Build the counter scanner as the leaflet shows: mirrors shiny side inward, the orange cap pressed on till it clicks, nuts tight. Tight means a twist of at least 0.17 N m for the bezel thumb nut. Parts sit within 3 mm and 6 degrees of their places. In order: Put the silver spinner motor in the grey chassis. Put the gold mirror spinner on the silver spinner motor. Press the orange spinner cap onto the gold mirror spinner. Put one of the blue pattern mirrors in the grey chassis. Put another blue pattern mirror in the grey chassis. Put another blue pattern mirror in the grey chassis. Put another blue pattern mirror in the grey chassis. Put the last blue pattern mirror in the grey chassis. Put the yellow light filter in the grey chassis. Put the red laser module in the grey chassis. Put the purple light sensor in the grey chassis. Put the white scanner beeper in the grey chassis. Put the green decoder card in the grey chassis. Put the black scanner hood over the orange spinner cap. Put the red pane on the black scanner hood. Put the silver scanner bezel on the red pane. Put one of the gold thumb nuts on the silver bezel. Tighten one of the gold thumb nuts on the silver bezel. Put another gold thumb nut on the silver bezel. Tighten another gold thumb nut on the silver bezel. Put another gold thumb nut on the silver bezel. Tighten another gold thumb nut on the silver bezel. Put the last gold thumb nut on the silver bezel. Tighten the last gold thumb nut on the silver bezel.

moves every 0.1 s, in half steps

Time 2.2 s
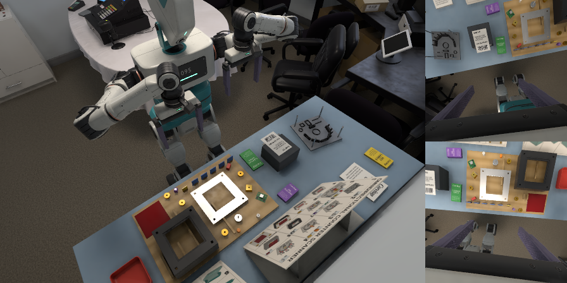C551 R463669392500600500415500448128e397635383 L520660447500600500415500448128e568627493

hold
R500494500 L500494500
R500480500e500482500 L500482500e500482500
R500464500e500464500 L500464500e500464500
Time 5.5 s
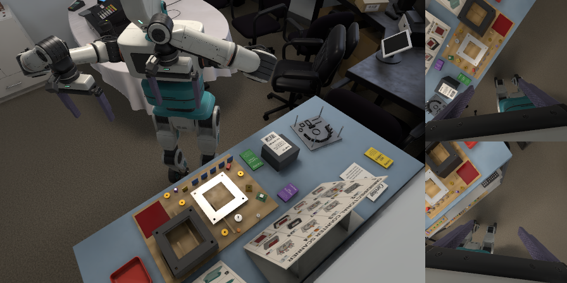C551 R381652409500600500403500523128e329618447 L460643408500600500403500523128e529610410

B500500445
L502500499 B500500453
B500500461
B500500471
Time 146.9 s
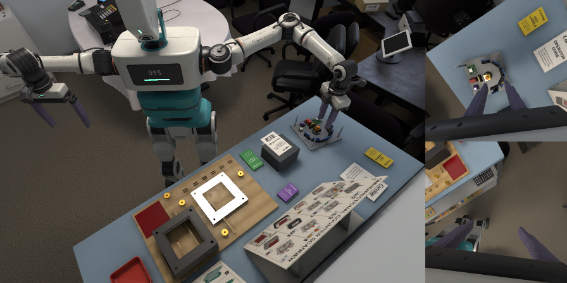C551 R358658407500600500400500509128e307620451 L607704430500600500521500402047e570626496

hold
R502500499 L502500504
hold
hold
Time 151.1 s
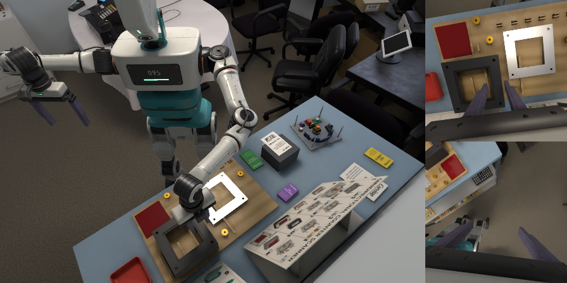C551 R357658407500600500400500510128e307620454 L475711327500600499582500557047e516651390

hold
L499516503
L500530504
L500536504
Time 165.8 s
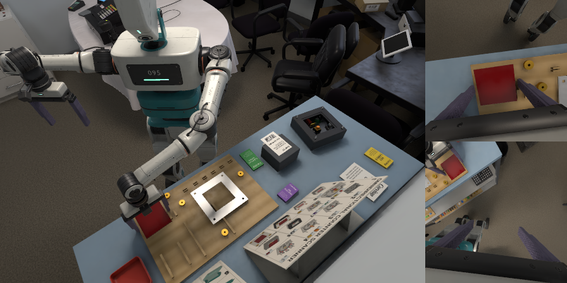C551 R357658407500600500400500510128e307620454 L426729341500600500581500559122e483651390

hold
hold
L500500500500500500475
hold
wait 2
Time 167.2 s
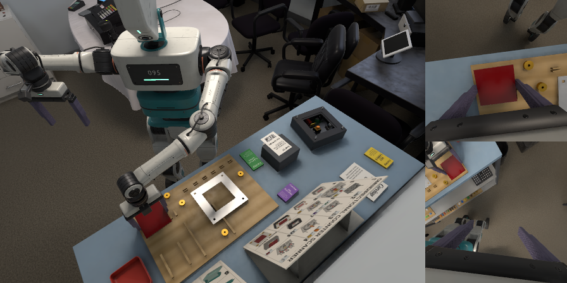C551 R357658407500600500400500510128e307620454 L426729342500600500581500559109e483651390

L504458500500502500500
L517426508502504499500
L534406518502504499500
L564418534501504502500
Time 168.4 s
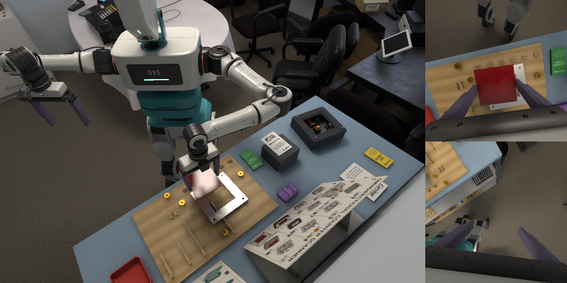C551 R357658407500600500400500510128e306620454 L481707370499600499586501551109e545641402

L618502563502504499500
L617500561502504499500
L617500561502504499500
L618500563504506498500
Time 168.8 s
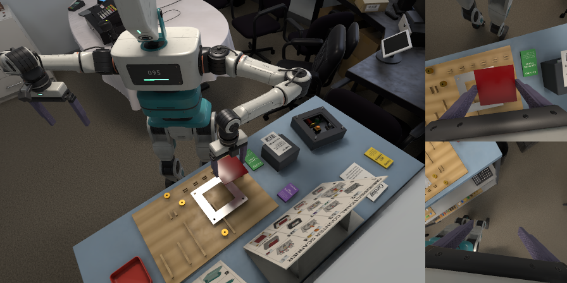C551 R357658407500600500400500510128e306620454 L503707382499600499587501549109e565641425

L618502563
L617502561502504499500
L617500561500504500500
L617500561501504497500
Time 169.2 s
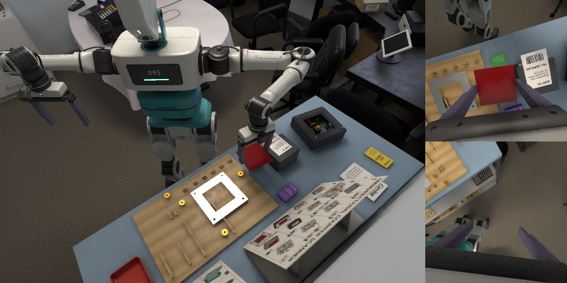C551 R357658407500600500400500510128e306620454 L532707397499600500589501545109e576639454

Re500500500 L616500559501504497500e505496624
L616500559502504499500e495502617
L616500559502504499500e487500608
L617500561501504497500e481496593
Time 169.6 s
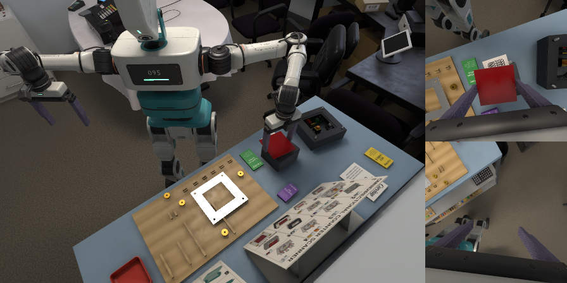C551 R357658407500600500400500510128e306620454 L557707410499600500591501542109e575638481

L616500559501504497500e479500583
L615498560499504498500
L615500562499504498500
L614500565501504497500
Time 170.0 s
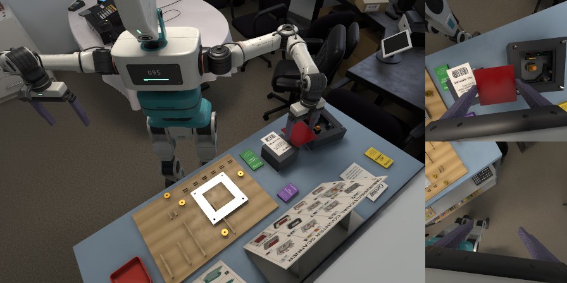C551 R357658407500600500400500510128e306620454 L583707424499600500592501539109e570638497

L611500568502506499500e484502535
L604500571e487506525
L594504569501504497500e488502523
L570508553
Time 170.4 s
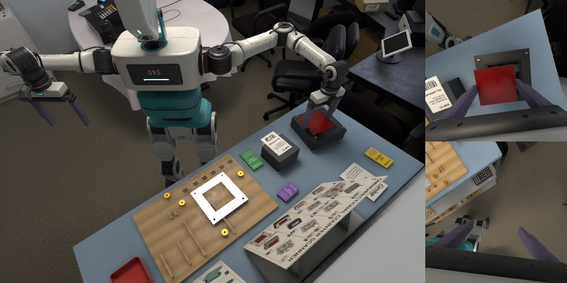C551 R357658407500600500400500510128e306620454 L604707439499600500593501536109e567638503

L545510535501502497500
L522508517
L506502504
hold
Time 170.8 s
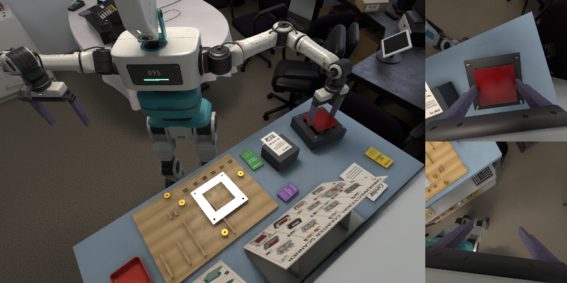C551 R357658407500600500400500510128e307620454 L608709442500600500593500536109e566638504

hold
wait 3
L498502501497500499500
L498506501
L498508501
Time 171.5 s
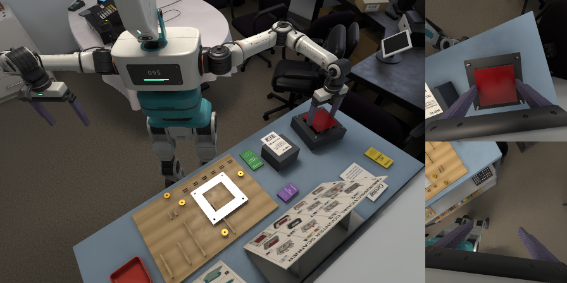C551 R357658407500600500400500510128e307620454 L608709442500600499593500536109e566638505

L497508499
L499508498
L500510500
L500510500498498501500
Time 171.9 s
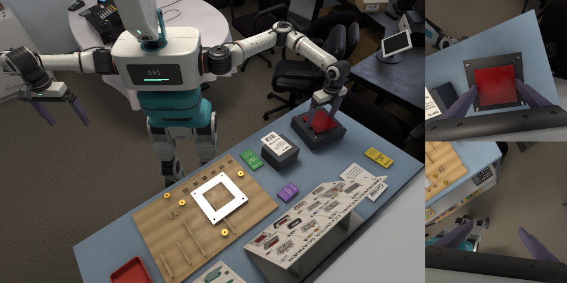C551 R357658407500600500400500510128e307620454 L608711442500600499593500536109e566638504

L500508500
L500508500500500500500
L500508500
L500508500
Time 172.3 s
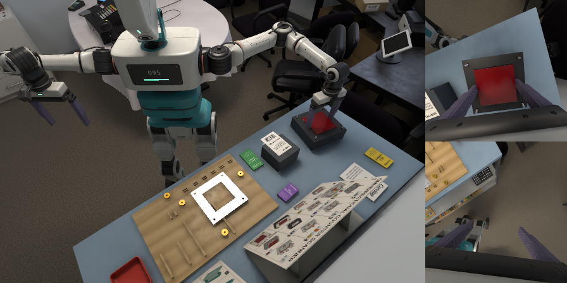C551 R357658407500600500400500510128e307620454 L608713442500600499593500536109e566639505

L500506500
L500502500
hold
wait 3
L499498503
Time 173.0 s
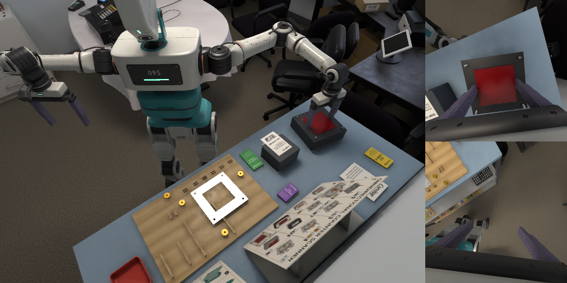C551 R357658407500600500400500510128e307620454 L608714442500600499593500536109e566639505

hold
hold
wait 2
L500496500
L500494500
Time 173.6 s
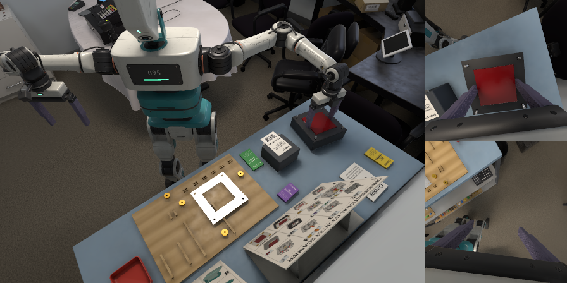C551 R357658407500600500400500510128e307620454 L608714442500600499593500536109e566639505

hold
L500498500
hold
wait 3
L499504498
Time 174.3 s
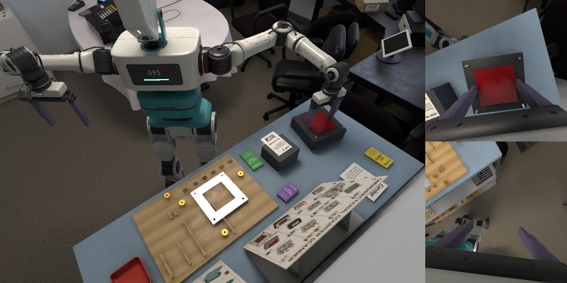C551 R357658407500600500400500510128e307620454 L608713442500600499593500536109e566638505

L499508498
L499508498
L500502500
L500500500e501506502
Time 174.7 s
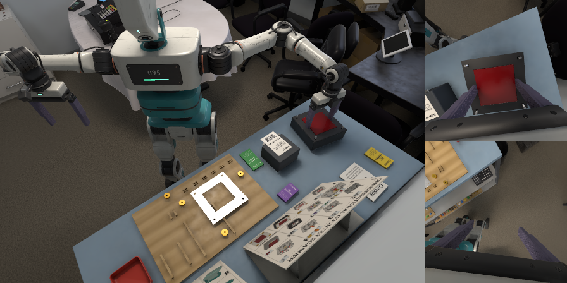C551 R357658407500600500400500510128e307620454 L608714442500600499593500536109e566638505

L500498500e498508501
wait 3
L500500500
hold
hold
L500502500
hold
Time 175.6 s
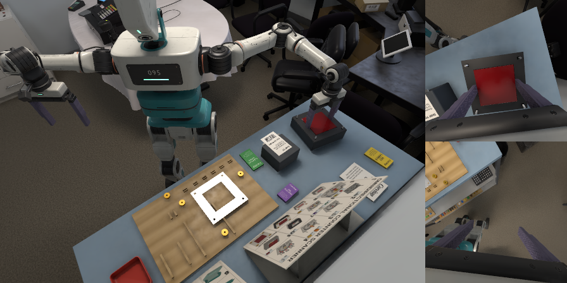C551 R357658407500600500400500510128e306620454 L608714442500600499593500536109e566639505

L500502500
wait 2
L500502500500500500514
L500502500500500500509
hold
L500502500
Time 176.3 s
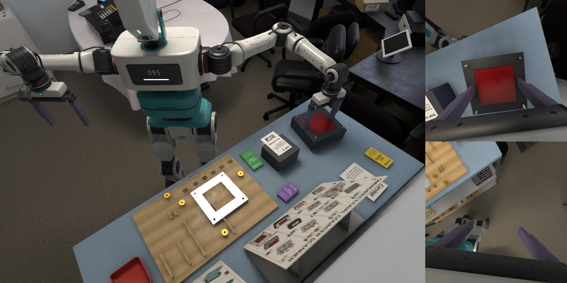C551 R357658407500600500400500510128e306620454 L608714442500600499593500536123e566639505

hold
hold
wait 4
L499498498
L495484493
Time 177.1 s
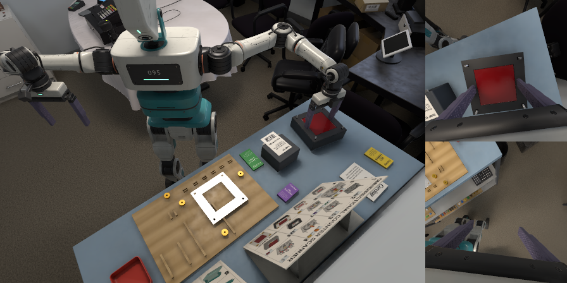C551 R357658407500600500400500510128e306620454 L608714442500600499593500536118e566639505

L485468485500498500500
L454470459498496501500
L423482431497494499500e510500483
L404494421499492498500e514506477
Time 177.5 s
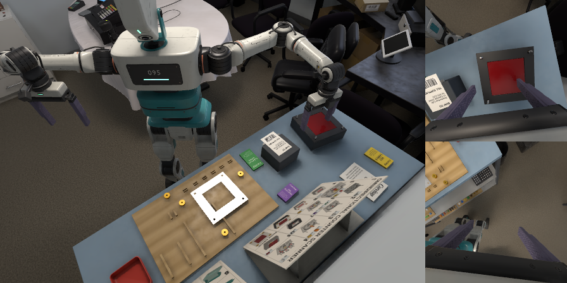C551 R357658407500600500400500510128e307620454 L598709433501600498592500539118e567638503

L396498423498492501500
L391500427498494501500
L390500429498494501500
L390500429498492501500e525504437
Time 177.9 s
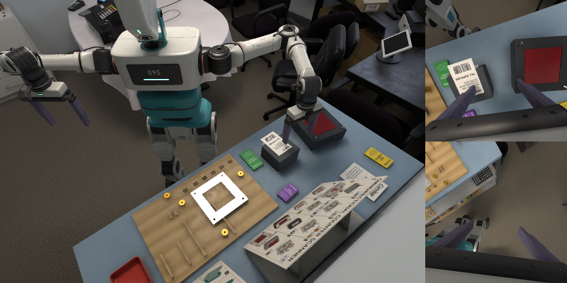C551 R357658407499600500400499510128e307620454 L575708417502600497590499544118e571638494

L390500429498492501500e526508422
L390500429498494501500e523506410
L392500429498494501500
L392500429498492501500
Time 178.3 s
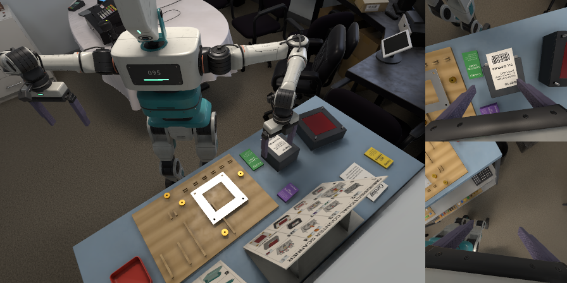C551 R357658407499600500400499510128e307620454 L551708401503600497587499549118e576639473

L390502429498492501500
L390500429498494501500
L390500429496494502500
L390504431496492502500
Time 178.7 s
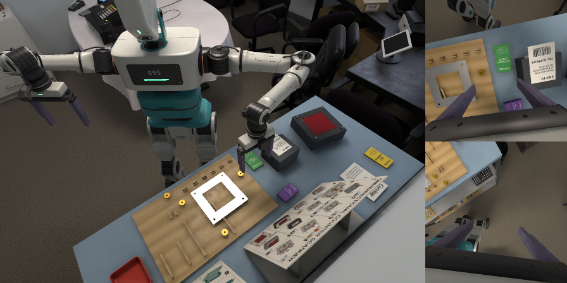C551 R357658407499600500400499510128e307620454 L529708388504600496585499553118e574640445

L393514432498492501500e451502375
L410540441498494501500e450506397
L428564454
L459566474498498501500
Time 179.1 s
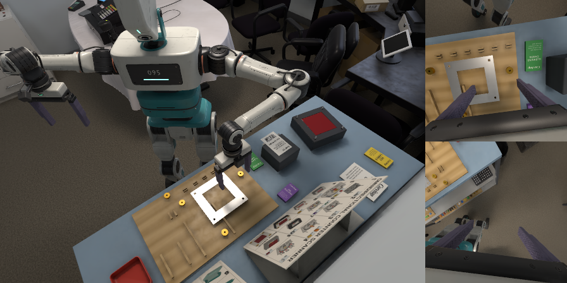C551 R357658407500600500400500510128e306620454 L506717373504600496582499557118e563642421

L485552489
L499530498
hold
hold
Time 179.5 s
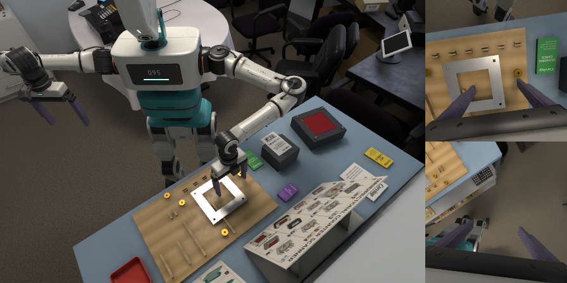C551 R357658407500600500400500510128e306620454 L504724372504600495582500558118e561645419

hold
L500500500500500500460
L500500500500500500460
L500500500500500500460
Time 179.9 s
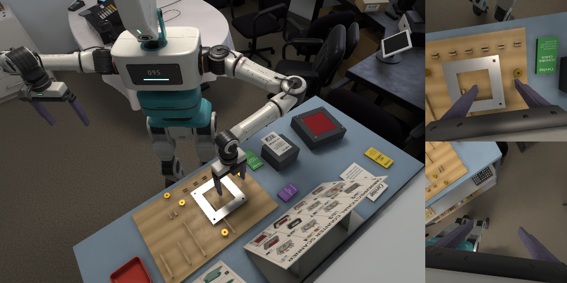C551 R357658407500600500400500510128e306620454 L504724372504600495582500558106e561645419

L500500500500500500460
L500500500500500500464
hold
hold
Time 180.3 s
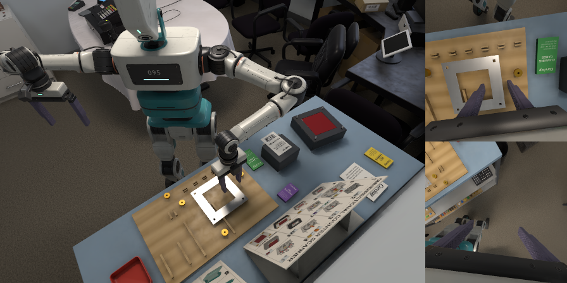C551 R357658407500600500400500510128e306620454 L504724372504600495582500558053e561645419

hold
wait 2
L500502500
L501518502
L501532502499502498500
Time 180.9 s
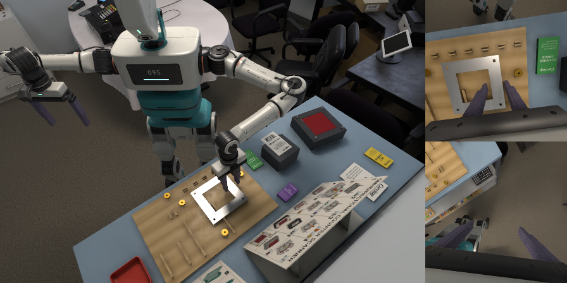C551 R357658407500600500400500510128e306620454 L504725372504600495582500558048e561645419

L501524502
hold
L500500500
hold
L500500500501500502475
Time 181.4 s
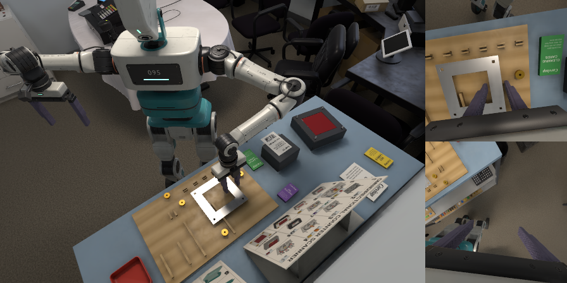C551 R357658407500600500400500510128e306620454 L504728372505600494582499557048e561646419

hold
hold
hold
hold
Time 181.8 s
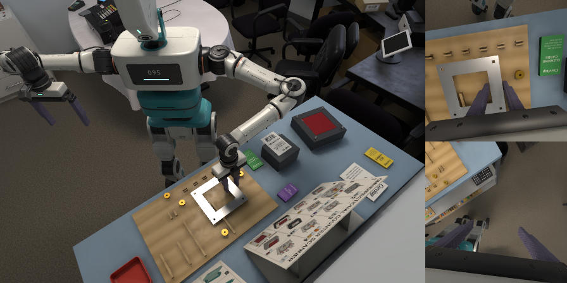C551 R357658407500600500400500510128e306620454 L504728372504600495582500557035e561646419

hold
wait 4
L500496500
L502480499
L504456500498502501500
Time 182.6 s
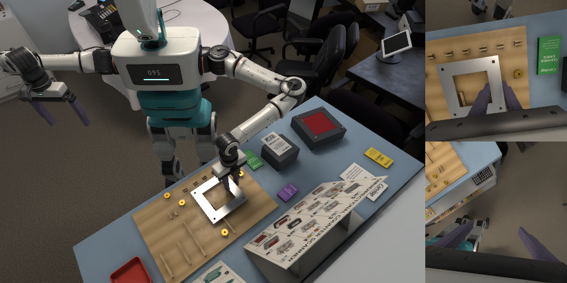C551 R357658407500600500400500510128e306620454 L505727372504600495582499557035e561646419

L517424510500504500500
L537406526501506502500
L568422543501506502500
L597452559503506501500
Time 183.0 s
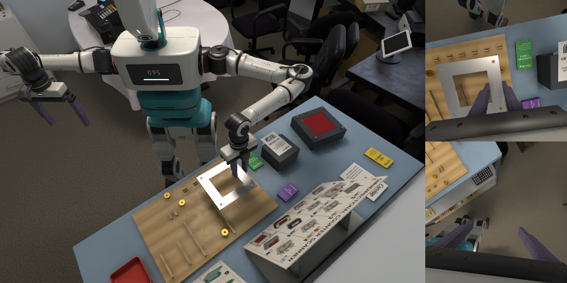C551 R357658407500600500400500510128e306620454 L516709379503600494585500553035e568640430

L611478566503506501500
L615496571503506501500
L615502571503506501500
L615500571502504499500e512500630
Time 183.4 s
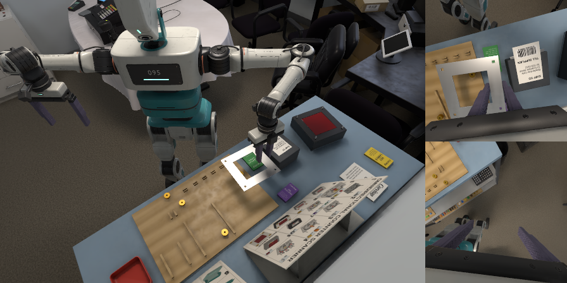C551 R357658407500600500400500510128e306620454 L538707392501600496587501549035e576638459

L614500569502504499500e499502620
L614500569502506499500e490500611
L616500568502506499500e483500598
L616500568502506499500e479502585
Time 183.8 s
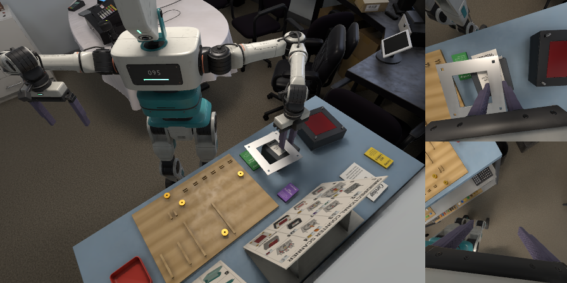C551 R357658407500600500400500510128e307620454 L566708409501600497589500545035e574639484

L614500569503506501500e478500572
L614498569e479500559
L616498568502504499500e482500545
L616498568502506499500e485500532
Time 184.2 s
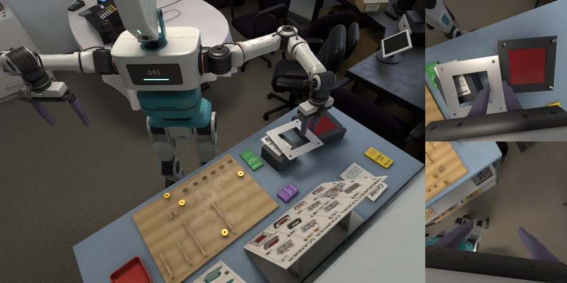C551 R357658407500600500400500510128e306620454 L591707425500600498591501542035e570639497

L615500571502506499500e490498522
L611500572502506499500e495498513
L606500575502506499500e498500505
L598502573502506499500
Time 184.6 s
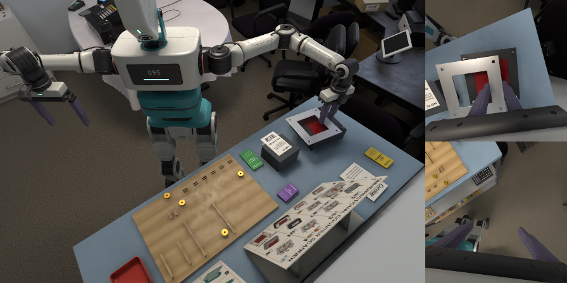C551 R357658407500600500400500510128e306620454 L615708441499600499593502537035e568639500

L574508556501504497500
L545510535
L522506517
hold
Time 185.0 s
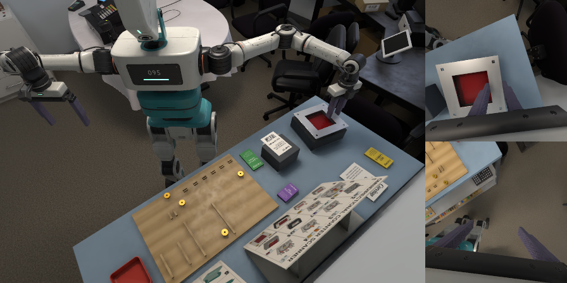C551 R357658407500600500400500510128e306620454 L624710448500600499593500536035e568639500

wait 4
L499498498
hold
hold
hold
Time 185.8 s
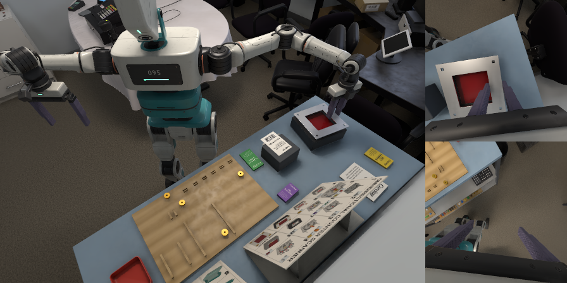C551 R357658407500600500400500510128e306620454 L624710448500600500593500536035e569639499

L500500500501500502500
L498502501
L498506501
L498508501
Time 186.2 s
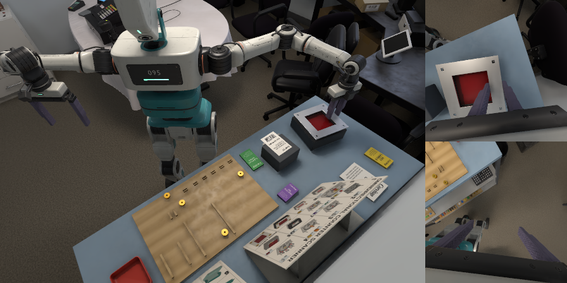C551 R357658407500600500400500510128e307620454 L624710448500600500593500536035e569639499

L500508500
L500508500
L499508498
L499508498
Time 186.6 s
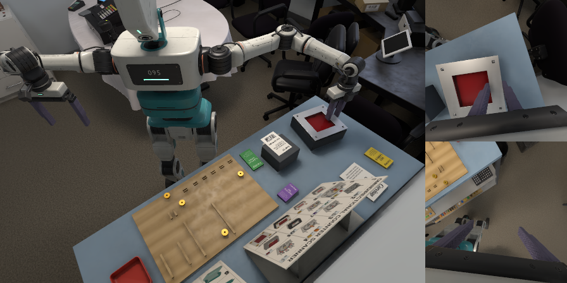C551 R357658407500600500400500510128e306620454 L624713448500600500593500536035e569639499

L500508500
L500508500
L500506500
hold
